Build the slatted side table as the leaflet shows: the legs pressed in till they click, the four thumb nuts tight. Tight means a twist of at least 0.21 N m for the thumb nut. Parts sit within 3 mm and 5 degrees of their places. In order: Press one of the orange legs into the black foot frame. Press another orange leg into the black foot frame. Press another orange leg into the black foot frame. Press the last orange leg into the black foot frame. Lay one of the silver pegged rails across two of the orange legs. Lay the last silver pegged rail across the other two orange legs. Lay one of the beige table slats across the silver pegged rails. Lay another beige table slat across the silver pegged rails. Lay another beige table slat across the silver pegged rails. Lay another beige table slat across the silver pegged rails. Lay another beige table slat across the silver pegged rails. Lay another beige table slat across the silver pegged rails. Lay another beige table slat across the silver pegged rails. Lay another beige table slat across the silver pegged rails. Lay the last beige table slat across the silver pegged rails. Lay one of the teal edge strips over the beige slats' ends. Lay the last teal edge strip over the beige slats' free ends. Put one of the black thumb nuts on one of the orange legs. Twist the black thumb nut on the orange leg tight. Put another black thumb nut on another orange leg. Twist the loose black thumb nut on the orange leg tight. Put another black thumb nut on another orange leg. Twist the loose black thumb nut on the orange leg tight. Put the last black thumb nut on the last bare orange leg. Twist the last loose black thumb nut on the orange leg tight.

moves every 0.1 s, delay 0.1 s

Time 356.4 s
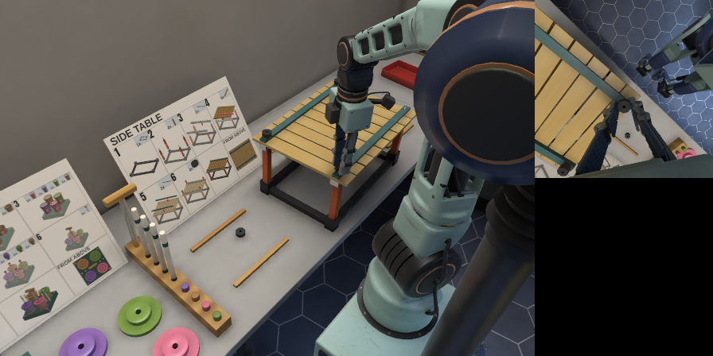C543 R543665443499600500510500401025e564554368

R500505497499551499500
R499505497499552499500
R499505497499551499500
R500505497499541499500
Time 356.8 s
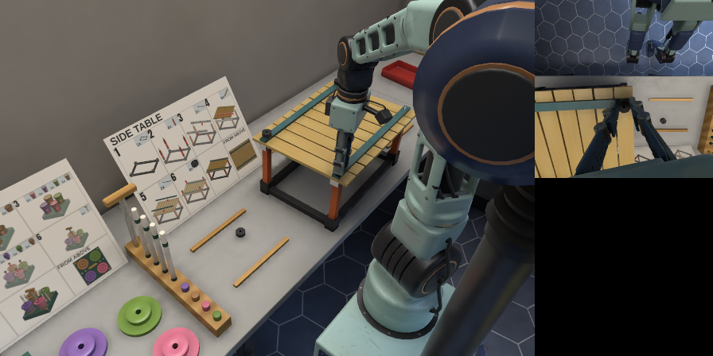C543 R543665442500600500446500416025e561554367

R500505498499529499514
R500505498499516499509
hold
R499500500500501500500
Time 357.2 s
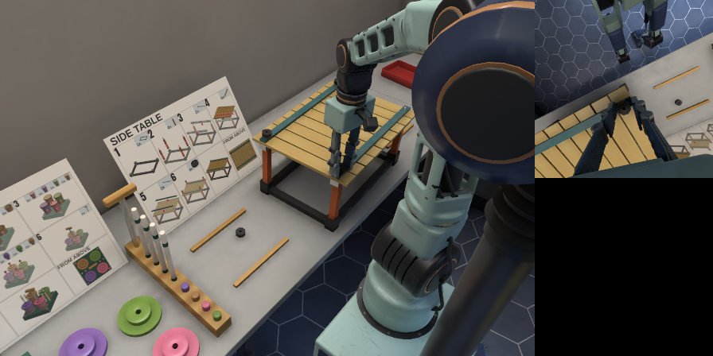C543 R543666442500600499420500441034e561554367

R500499500500498500500
R500500500500489500500
R500500500500477500500
R500500500500464501500e505500501
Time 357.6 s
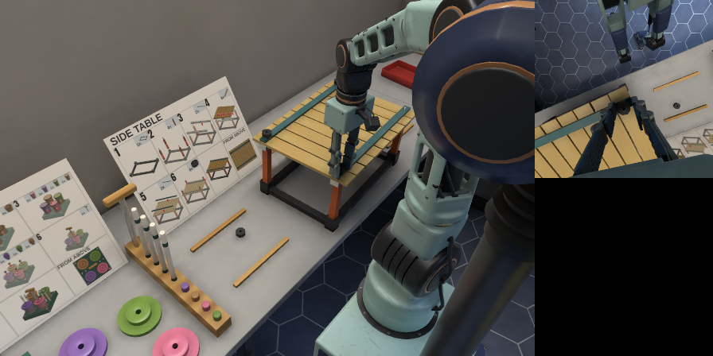C543 R543666442500600499427500432034e561554367

R500500500499453501500
R501500500499448501500
R499500500500446501500
R500500500500447501500
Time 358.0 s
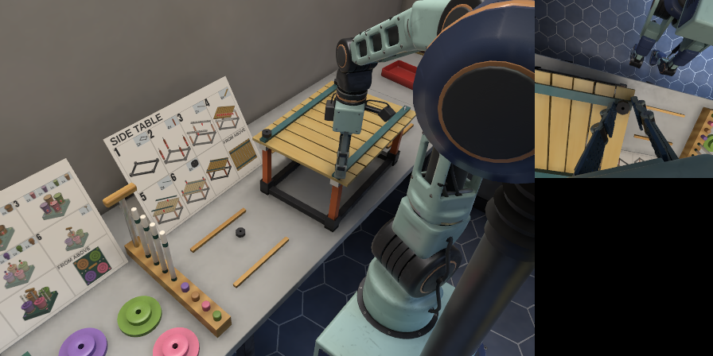C543 R543666442500600499489499401034e564554368

R500500500500447501500e512501503
R500500500500447501500e522503505
R500500500500448501500
R500500500500447501500
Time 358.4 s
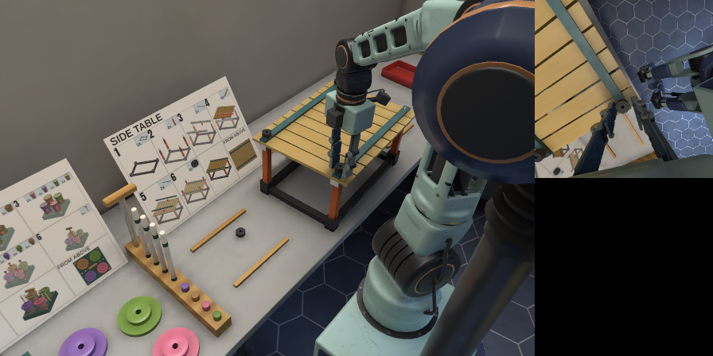C543 R543666442500600499564499423034e569555369

R500500500500448501500e540510514
R500500500500448500500
R500500500500447500500
R500500500500447501500
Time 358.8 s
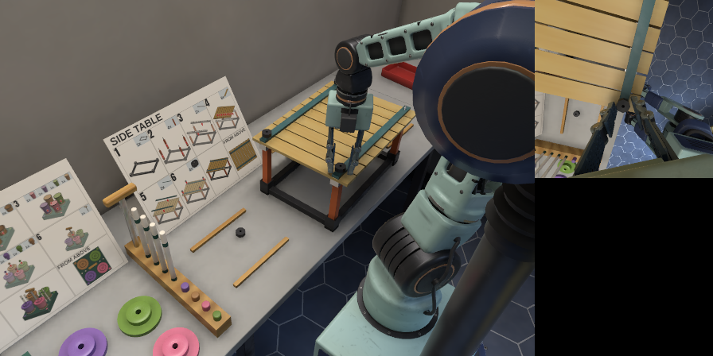C543 R543666442500600499600500492034e585559375

R500500500499447501500e539522520
R500500500500447500500
R500500501500447500500
R500500500500448500500e531527522
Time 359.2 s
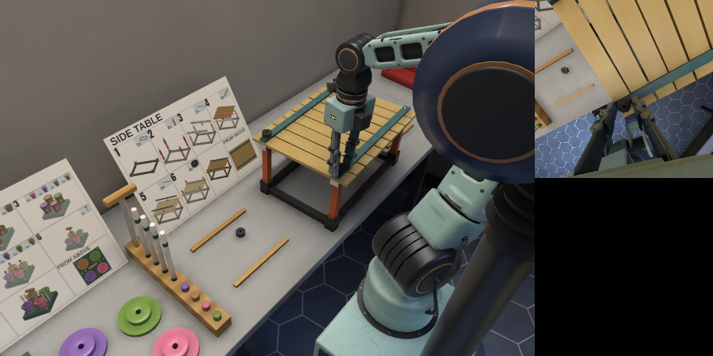C543 R543666442500600499575500566034e601568382

R500500500500448500500
R500500500500447500500
R499500500500448500500
R500500501500448500500
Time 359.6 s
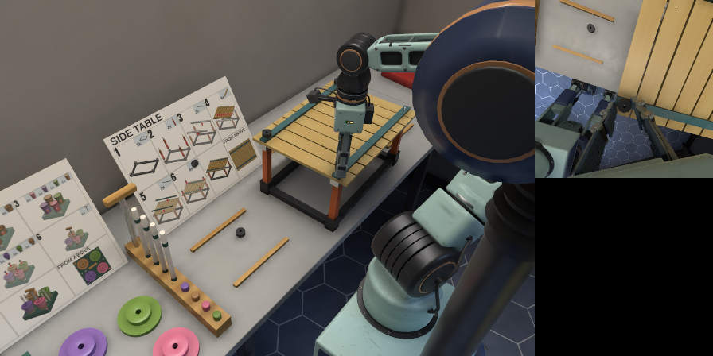C543 R543666442500600499505501600034e613580392

R500500500499447500500e517532522
R500500500500446500500
R500500501500448500500
R500500500500448500500
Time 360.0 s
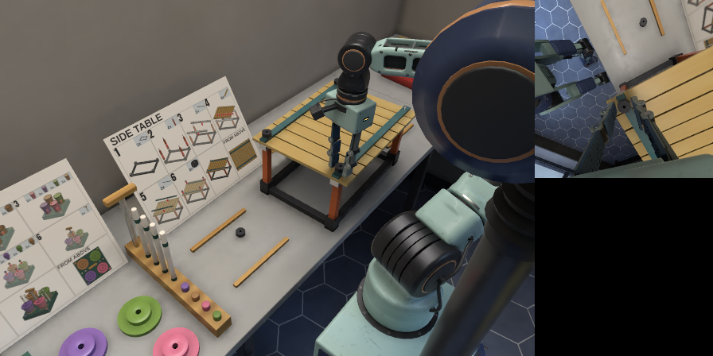C543 R543666442500600499432500573034e621593400

R500500500500449500500e507530519
R500500500500458500500
R500501500500471500500
R500501500500484500500
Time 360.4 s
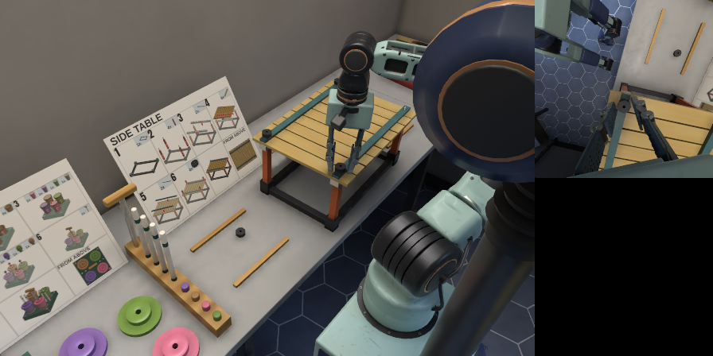C543 R543666442500600499400500510034e624606409

hold
hold
R500500500500500500466
hold
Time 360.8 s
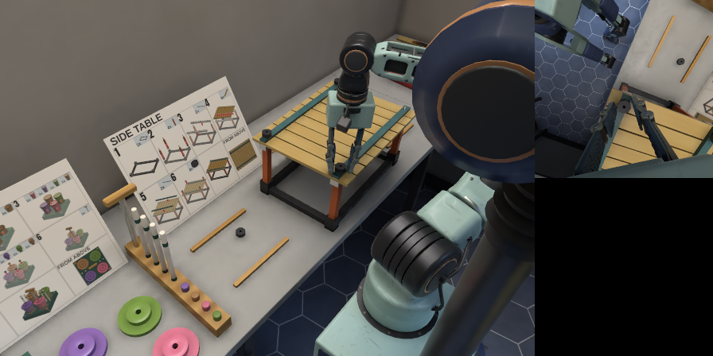C543 R543666442500600499400500505034e624607409

hold
hold
hold
hold
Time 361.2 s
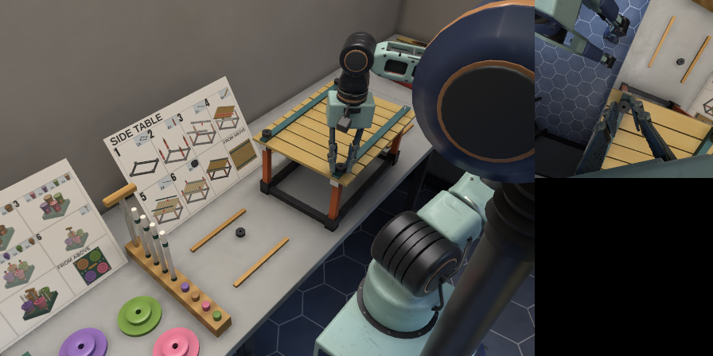C543 R543666442500600499400500505026e624607409

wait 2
R500500500500511500500
R500500500500524499500
R500500499500537499500
R500500499500547500500e494476485
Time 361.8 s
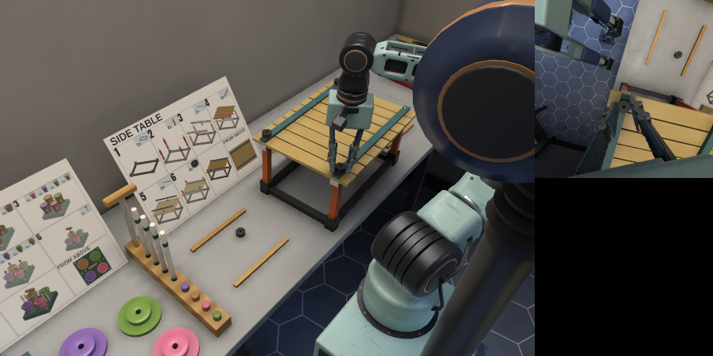C543 R543666442500600499402500522025e624604407

R500500499500552500500
R500500499499553499500
R500500499499553499500
R500500499500552499500e486472482
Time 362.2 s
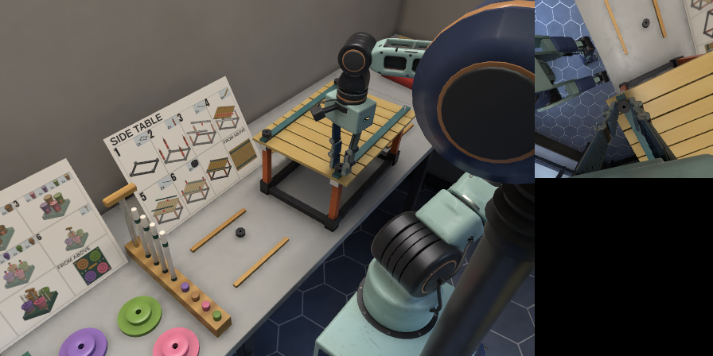C543 R543666442500600499444500583025e620592400

R500500499500552499500
R500501499499552500500
R500501499499553500500
R500501498499552499500
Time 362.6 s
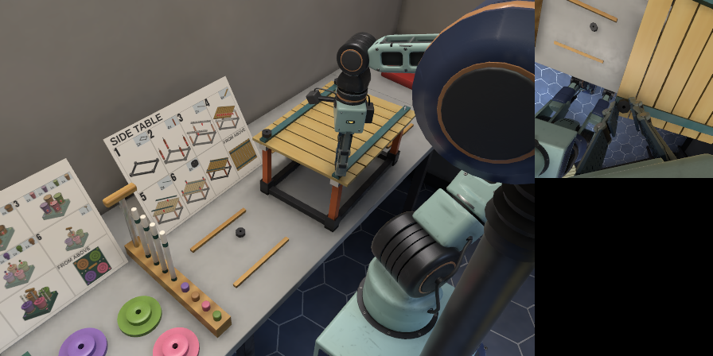C543 R543666442500600500520500598025e613579391

R500501498499552499500
R500501498499553499500e471476482
R500501498499552499500
R500502498499552500500
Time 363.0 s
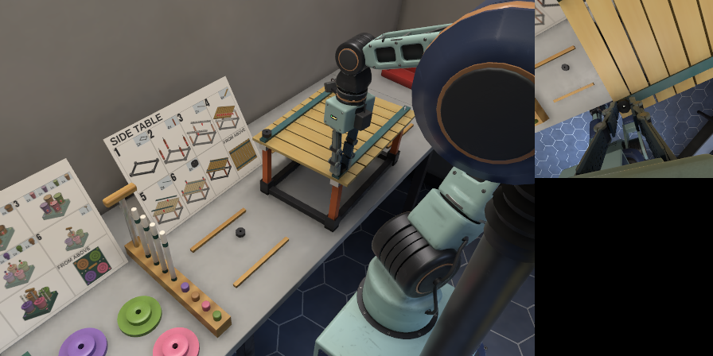C543 R543666442500600500583500555025e601568382

R500502498499553499500
R500502497499552499500
R500502497499553499500e461485485
R500502497499552499500
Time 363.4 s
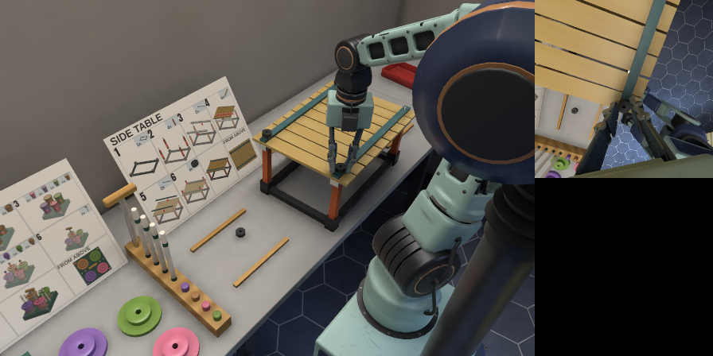C543 R543666442500600500598500480025e585559374

R500502497499552499500
R500502497499553499500e464493490
R500503497499552499500
R500503497499552499500
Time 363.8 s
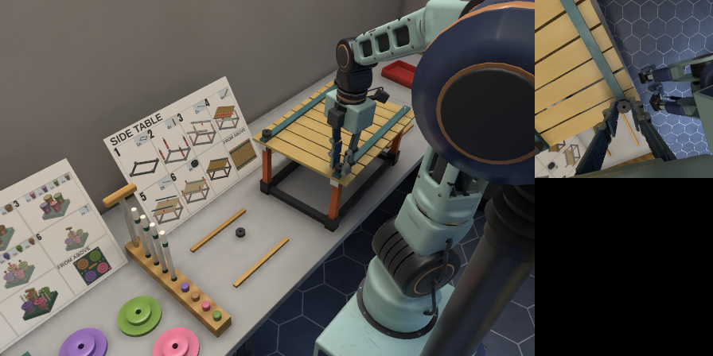C543 R543665443499600500546500411025e566554368

R500503497499553498500
R500503497499552498500
R500503497499552499500
R500503497499551499500
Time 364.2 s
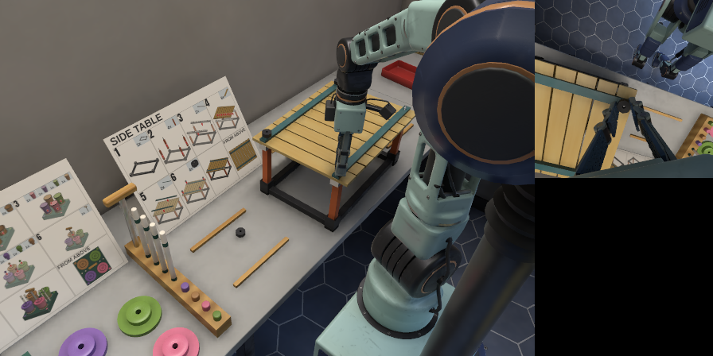C543 R543665443500600500479500402025e562554367

R500503497499541499500
R500503497499530499514
R500503497499515500509
R500502498498504500500
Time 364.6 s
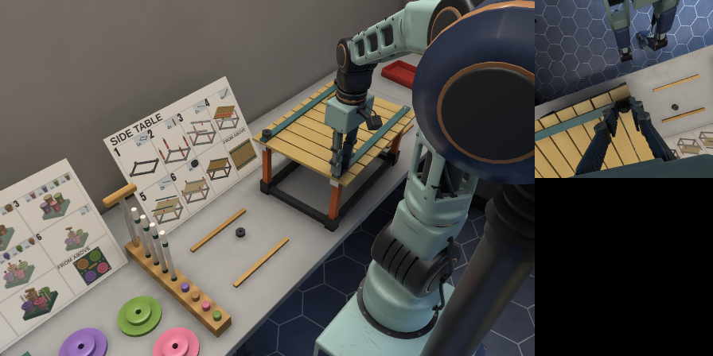C543 R543666442500600500423500436029e560554367

hold
R500500500500498500500
R500500499500489500500
R500500500500477500500e504500501
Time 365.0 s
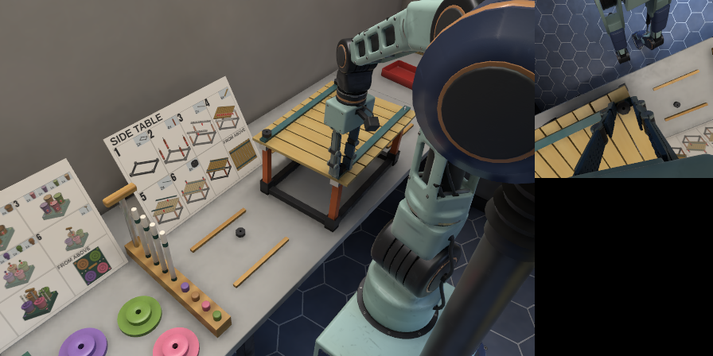C543 R543666442500600499423499436034e561554368

R500500501500463500500
R500500500500453501500
R499500499500448501500e505500501
R500500500500447501500
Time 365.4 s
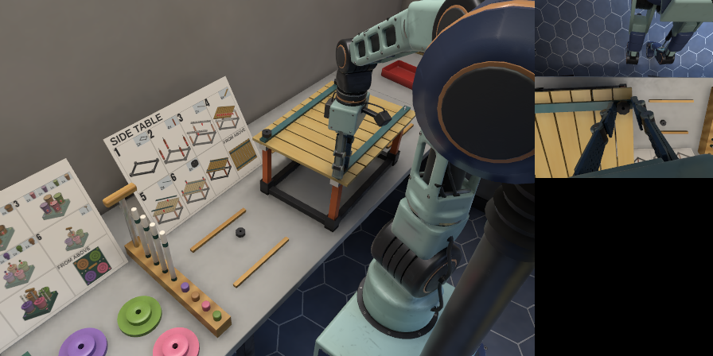C543 R543666442500600499464499407034e562554368

R501500500500447501500
R500500500500447501500e513502503
R500500500500447500500
R501500501500448501500
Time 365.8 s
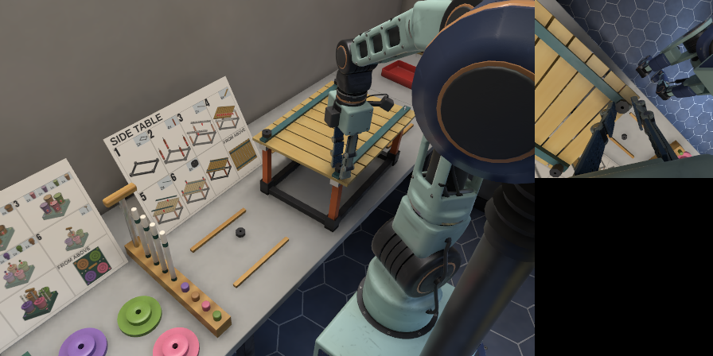C543 R542666442500600499543499410034e566554368

R500500500499447501500e538508512
R500500500499448500500
R500500500500447500500e541513516
R499500500500447501500
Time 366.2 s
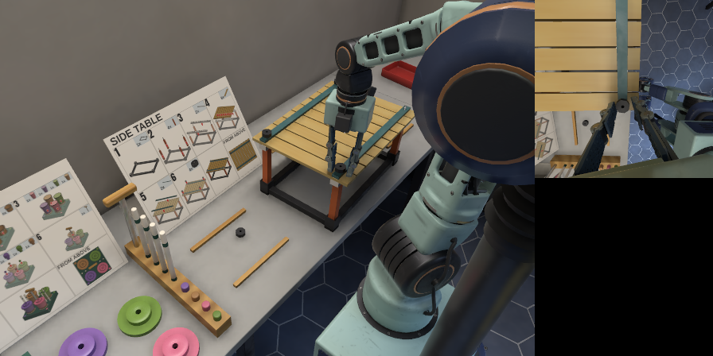C543 R543666442500600499597499477034e585559375

R500500500500448501500
R500500500500449501500
R500500500500448500500
R500500500500446500500e534526522
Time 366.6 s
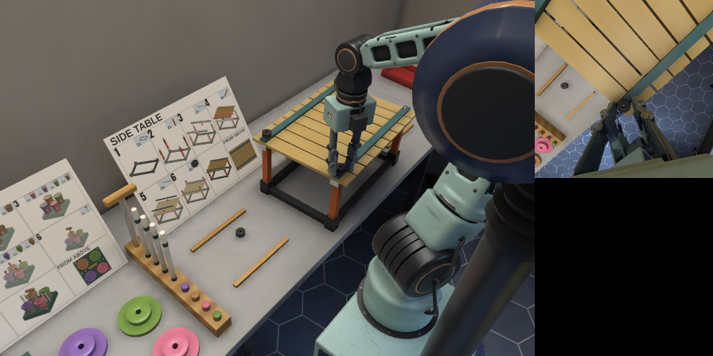C543 R543666442500600499590500544034e598565380

R499500500500447500500
R500500500500448500500
R500500500499448500500
R500500500499448500500
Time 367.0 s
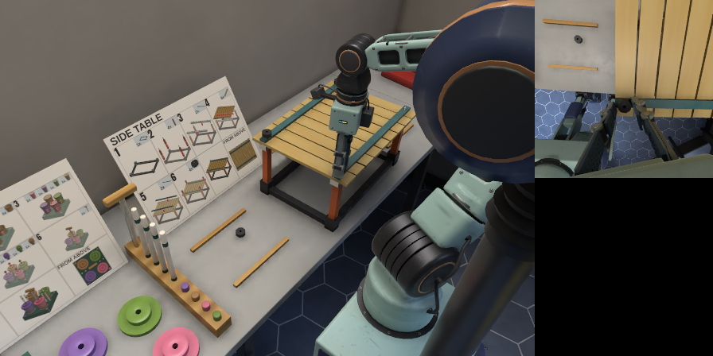C543 R543666442500600500530500595034e611576389

R500500501500447500500e520532521
R500500500500446501500
R500500500500448500500
R500500500500448500500
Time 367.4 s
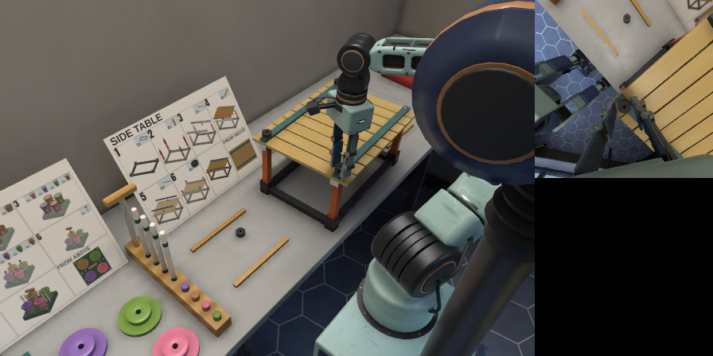C543 R543666442500600499443501582034e621593400

R500500500500448500500
R500500501500450500500e506529519
R499500500500458500500
R499500500500471500500
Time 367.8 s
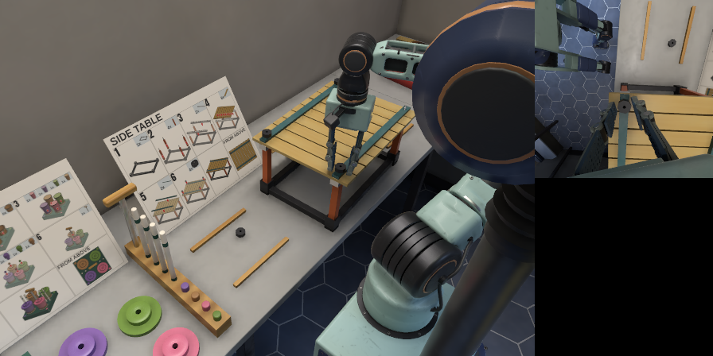C543 R543666442500600499404500528034e623603406

R500500500500484500500
hold
hold
R500500500500500500466
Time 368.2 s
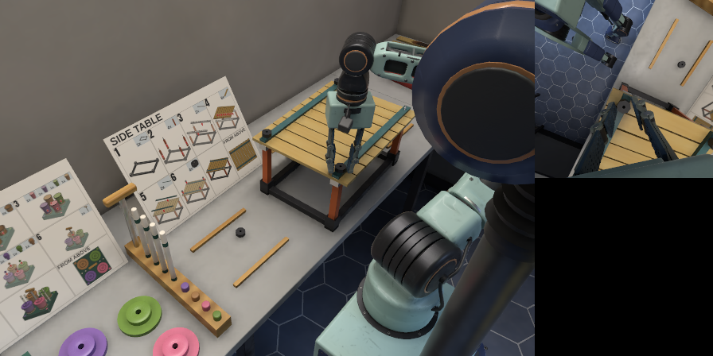C543 R543666442500600499400500500034e624607409

hold
hold
hold
hold
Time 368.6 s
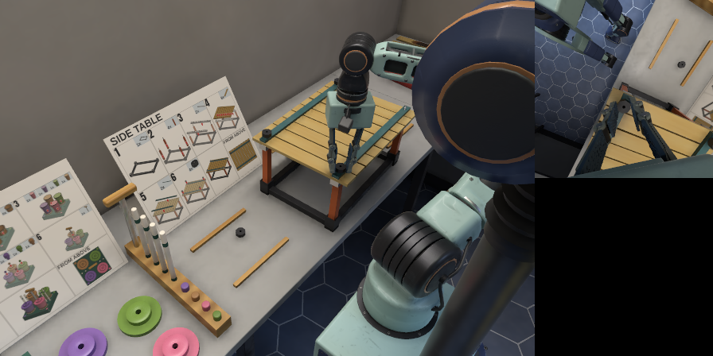C543 R543666442500600499400500500026e624607409

hold
R500500500500512500500
R500500500500525500500
R500500499500538499500
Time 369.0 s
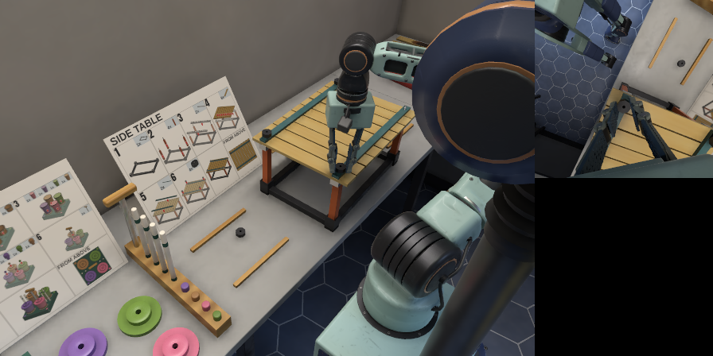C543 R543666442500600499400500506026e624606408

R500500499500548499500e494475485
R500501499500553500500
R500501499500554499500
R500501499499554499500
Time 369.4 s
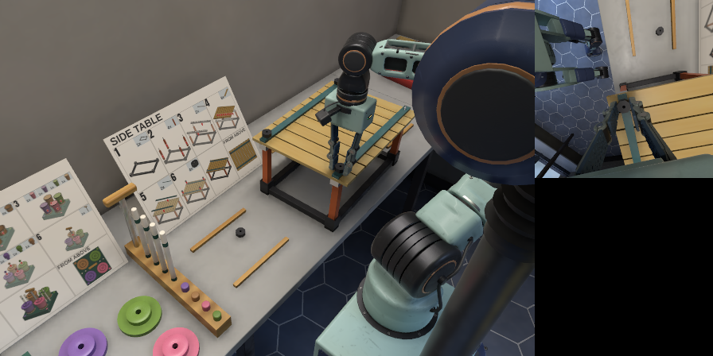C543 R543666442499600499426500567025e622596402

R500501499499554500500e485471482
R500501499499554499500
R500501499499553499500
R500501498499553499500
